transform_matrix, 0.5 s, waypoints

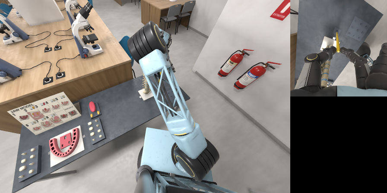R 780 178 341, -3 -5 -100, -51 -86 5, 9, tips 0 -19 176, 30 125 157, 0 14 179, -30 125 157. Camera 9 215 997, 54 9 -84, 16 -99 0
matrix: 0.860 -0.510 -0.030 0.780 -0.511 -0.859 -0.046 0.178 -0.003 0.055 -0.999 0.341; gripper: 0.009; thumb: 0.000 -0.019 0.176; index: 0.030 0.125 0.157; middle: 0.000 0.014 0.179; ring: -0.030 0.125 0.157

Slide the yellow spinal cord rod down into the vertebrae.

matrix: 0.860 -0.510 -0.030 0.780 -0.510 -0.859 -0.045 0.179 -0.003 0.054 -0.999 0.390; gripper: 0.000; thumb: 0.000 -0.005 0.170; index: 0.030 0.112 0.167; middle: 0.000 -0.007 0.168; ring: -0.030 0.112 0.167
